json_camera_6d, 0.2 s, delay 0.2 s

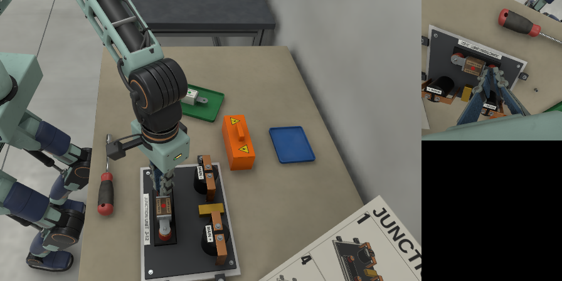R -104 96 692, -9 63 77, -69 -60 41, 9. Camera 674, 9 -63 -77
{"arm": {"position": [-0.104, 0.096, 0.692], "rotation": [-0.719, 0.490, -0.492, -0.689, -0.599, 0.409], "gripper": 0.009}}

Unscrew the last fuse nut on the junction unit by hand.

{"arm": {"position": [-0.103, 0.095, 0.692], "rotation": [0.054, 0.777, -0.628, -0.994, -0.015, -0.104], "gripper": 0.000}}
